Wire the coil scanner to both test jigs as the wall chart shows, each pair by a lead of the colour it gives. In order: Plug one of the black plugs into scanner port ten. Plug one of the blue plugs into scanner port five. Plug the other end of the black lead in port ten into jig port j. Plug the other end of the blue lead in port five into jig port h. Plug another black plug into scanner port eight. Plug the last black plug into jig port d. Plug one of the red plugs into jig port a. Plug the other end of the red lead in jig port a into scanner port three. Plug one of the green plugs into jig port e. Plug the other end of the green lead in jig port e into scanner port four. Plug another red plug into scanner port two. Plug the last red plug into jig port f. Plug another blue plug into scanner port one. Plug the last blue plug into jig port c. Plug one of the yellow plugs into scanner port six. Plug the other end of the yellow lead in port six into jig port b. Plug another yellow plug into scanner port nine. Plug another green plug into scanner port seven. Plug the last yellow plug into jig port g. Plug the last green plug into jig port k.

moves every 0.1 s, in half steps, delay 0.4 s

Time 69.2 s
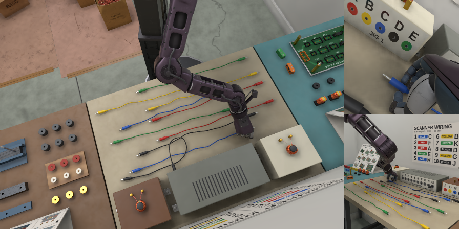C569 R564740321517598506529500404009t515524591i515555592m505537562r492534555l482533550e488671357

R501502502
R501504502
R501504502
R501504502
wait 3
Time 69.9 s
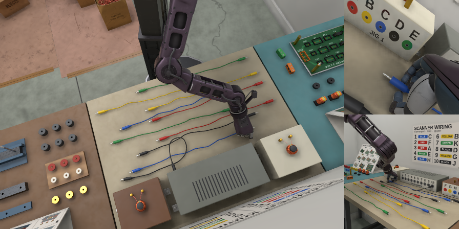C569 R564741321517598505529500404009t515524590i515555592m505537562r492534555l482533550e488671357

hold
R501502502t500504500i501495500
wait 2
Rt500502500i500495500
Ri500495500
Rt500497500i499500500
Rt500500499i500498499m500500499l501500499
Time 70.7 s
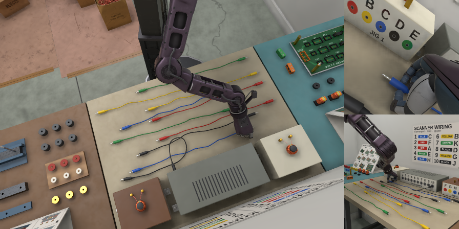C569 R564741321517598505529500404004t515527590i515551591m505537562r492534555l482533550e488672357

Rt501504498i501496497m500500497r500500498l501500498
hold
Rt501506498i501495498m500500497r500500498l501500498
Rm500500497r500500498l501500498
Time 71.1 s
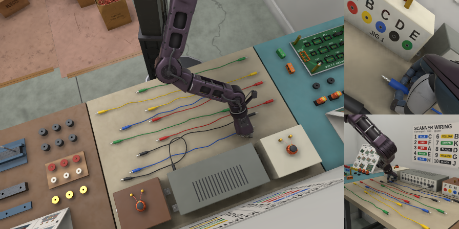C569 R564741321517598505529500404004t515527590i515549592m505537562r492534555l482533550e488672357

R501498502r500500498
R501492502m500500497r500500498l500500498
R501484502t500505498i501495498r500500498l500500498
R501472502t500503499i501496499m500500498r500500498
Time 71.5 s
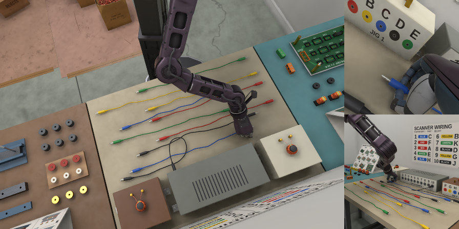C569 R564741321517598506529500404002t515528589i516548591m505537559r492534553l483533548e488672357

R498464501502502499500t500502500i500498500r500501498l500501499
R489460501507512497500i500498499
R478462499511522495500m500500501r500501500
R471470500512528492500l500500501
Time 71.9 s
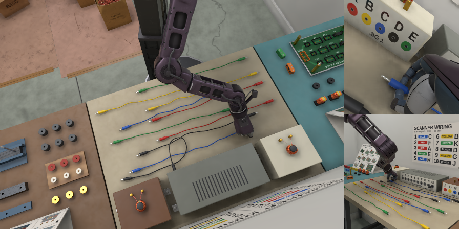C569 R564739321517598506529500404002t515528590i516548591m505537555r492534551l483533545e487671357

R471476500514530491500
R472480502514530493500m500500501
R472482502514530493500e481494507
R472482502514528493500m500500501
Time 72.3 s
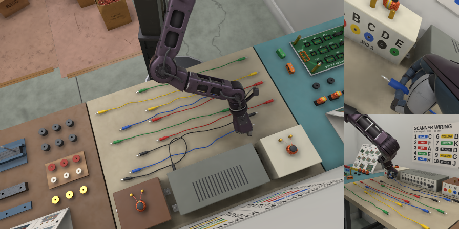C569 R561732321520598509520505402002t515528590i515548592m505537555r492535550l482534545e484668355

R471480500514528493500r500500501
R471480498514530493500
R470482501514530493500
R470482501514530493500
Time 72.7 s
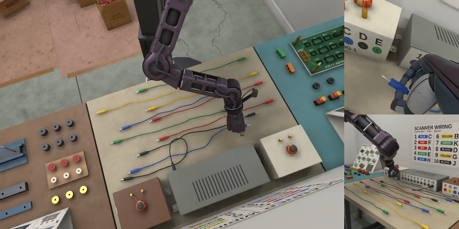C569 R556728321527595513501513401002t515528590i515548592m505537556r492535550l482534546e479668358

R472482502514530493500
R471482500514530493500
R471484500514530493500e481488502
R470488497514530493500e479478492
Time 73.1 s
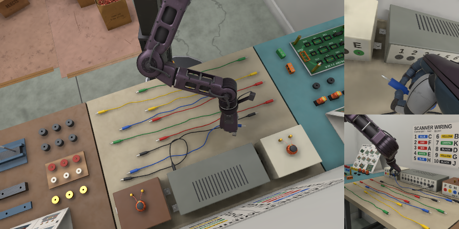C569 R550724321535592516482524404002t515528590i515548592m505537557r492535551l482534546e475667360

R468494493513530494500
R466502489515530495500e485484496
R466506489515528495500e484480494
R469506486514528493500
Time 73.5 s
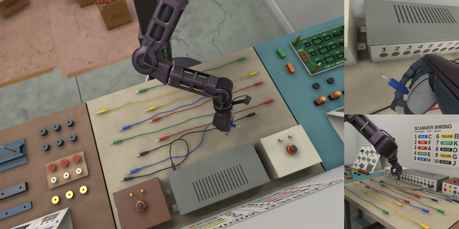C569 R544721320543589518465534413002t515528590i515548592m505537557r492535551l482534546e472667363

R468506484514530493500
R466508485514530493500e494502510
R466508485513530494500
R466508485513530494500
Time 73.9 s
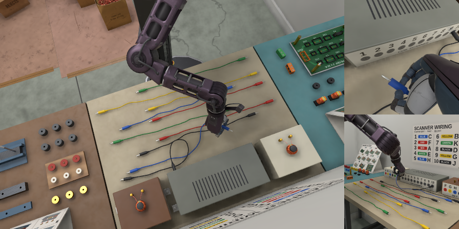C569 R537721318550585517451544425002t515528590i515548592m505537557r492535551l482534546e468663362

R469508486514530493500
R469508486514530493500e495492498
R470510483514530493500e492482488
R471518481513528494500
